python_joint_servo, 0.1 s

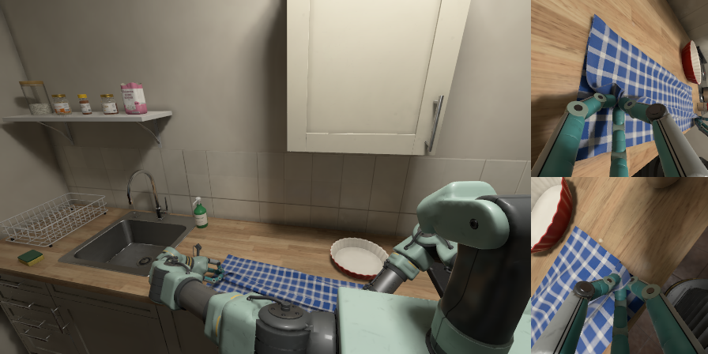R joints 92 -10 -130 115 -160 109 101, 424 -5 32, 59 -25 -77, -80 -8 -59, 1, tips 0 -8 148, 3 6 148, -9 7 148. L joints 62 66 -95 37 -37 77 -129, 518 573 40, 53 -55 -64, 42 -49 77, 6, tips 0 7 147, 13 -7 147, -8 -7 147. Torso joints 483. Camera -209 175 786, 90 23 -37, 23 -97 -3
right.servo_j([1.600, -0.171, -2.276, 2.003, -2.796, 1.904, 1.764])
right.gripper.move(0.001)
right.move_thumb(0.000, -0.008, 0.148)
right.move_index(0.003, 0.006, 0.148)
right.move_middle(-0.009, 0.007, 0.148)
left.servo_j([1.081, 1.156, -1.655, 0.650, -0.638, 1.336, -2.256])
left.gripper.move(0.006)
left.move_thumb(0.000, 0.007, 0.147)
left.move_index(0.013, -0.007, 0.147)
left.move_middle(-0.008, -0.007, 0.147)
torso.move(0.483)

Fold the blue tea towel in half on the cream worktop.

right.gripper.move(0.011)
right.move_thumb(0.000, 0.010, 0.139)
right.move_index(-0.016, -0.009, 0.134)
right.move_middle(0.011, -0.006, 0.135)
left.gripper.move(0.000)
left.move_thumb(0.000, 0.002, 0.143)
left.move_index(0.016, -0.010, 0.146)
left.move_middle(-0.002, -0.002, 0.143)
